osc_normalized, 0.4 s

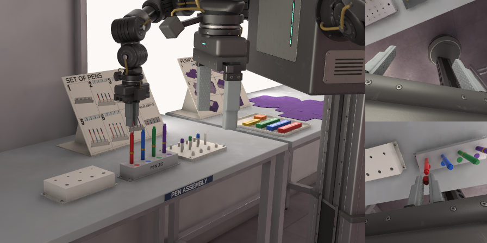R 394 -427 1038, 0 0 -100, -83 -56 0, 11. L 435 414 1270, 0 0 -100, 0 -100 0, 110. Base. Camera 730 1197 1465, -29 -93 -25, -96 29 3

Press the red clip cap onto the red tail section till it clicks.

[0.003, -0.005, -0.098, 0.000, 0.000, 0.000, 0.99, 0.000, 0.000, 0.000, 0.000, 0.000, 0.000, -1.00, 0.000, 0.000, 0.000]
